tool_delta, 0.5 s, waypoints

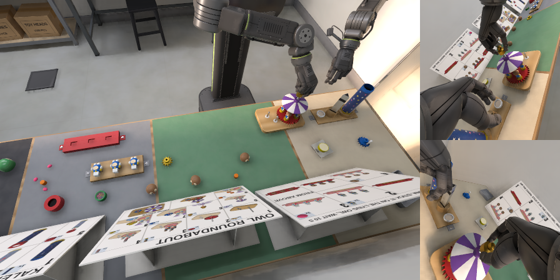R 360 566 535, -1 100 -2, 56 -1 -83, 10, tips 13 24 104, 12 56 105, 6 38 53, -9 36 47, -18 35 43. L 499 576 626, 0 100 0, 29 0 96, 26, tips 13 -20 105, 20 -58 105, 5 -59 105, -9 -34 55, -18 -34 49. Base. Camera 726, 2 87 50, 100 -3 0

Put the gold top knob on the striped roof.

R502501504500500500490t500506499i501494499m500500501r500500501l501500501 L500500500500500500501t499500500m500500500r500500499l500500500 B500500500
